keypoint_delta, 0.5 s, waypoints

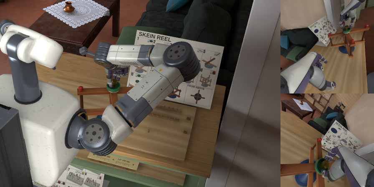R -55 971 1248, 0 100 -1, 40 0 92, 33, tips 15 22 124, 23 71 125, 7 71 125, -10 41 65, -22 40 59. L -360 997 1343, 16 94 -30, -88 0 -47, 46, tips 15 -5 125, 15 -89 126, 6 -43 74, -10 -40 66, -21 -39 59. Base. Camera 1928, 4 64 77, 100 -6 0

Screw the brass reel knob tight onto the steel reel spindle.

R500500500512500523487500479t500503500i500490500m500490500r500499502l501500501 L500500500503501503495501499t500500500i500500500m500500500r500500500l500500500 B500500500
